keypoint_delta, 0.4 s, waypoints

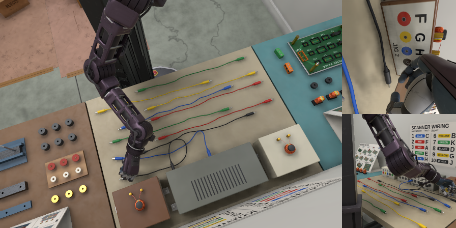R -226 932 121, -68 72 -17, 25 0 -97, 10, tips 15 23 91, 15 55 92, 6 37 62, -8 34 56, -18 33 50. Base. Camera 965, -5 93 36, 100 5 0

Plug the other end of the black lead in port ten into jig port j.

R508510487499500501503500493t500500500i499500500m500500500r500500500l500500500 B500500500
